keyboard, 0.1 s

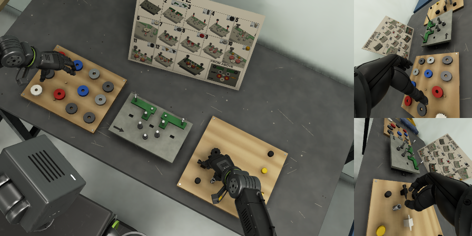R 216 1309 327, -2 100 2, -42 -2 91, 23, tips 13 22 104, 20 57 106, 5 57 106, -8 34 55, -18 33 50. L -282 1252 613, 0 100 0, -95 0 -30, 81, tips 13 10 103, 18 -89 104, 3 -90 105, -11 -90 102, -24 -88 86. Base. Camera 1396, 7 93 36, 100 -8 0

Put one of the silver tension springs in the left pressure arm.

R> d1 f5 s1 e1
